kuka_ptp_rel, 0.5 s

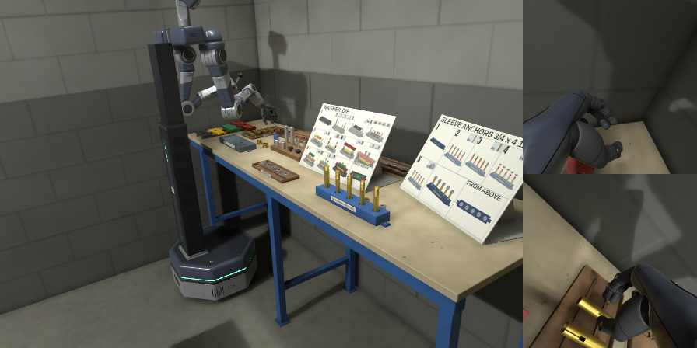R joints -34 23 -9 73 153 73 -137, 497 38 66, 0 -12 -99, 100 1 0, 27, tips 15 26 125, 23 67 125, 7 68 126, -10 40 66, -22 39 60. L joints -2 -5 -5 111 134 74 -64, 470 300 172, 71 3 -70, 5 -100 1, 26, tips 15 -26 124, 24 -67 125, 6 -67 125, -10 -40 66, -21 -39 59. Torso joints 745. Base. Camera -629 -1959 595, 43 83 -35, 87 -49 -8

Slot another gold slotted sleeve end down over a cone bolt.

R: PTP_REL {A1 0.20, A2 -0.09, A3 -0.01, A4 -4.44, A5 -0.66, A6 -4.14, A7 2.00}
L: GRIP(26.1)
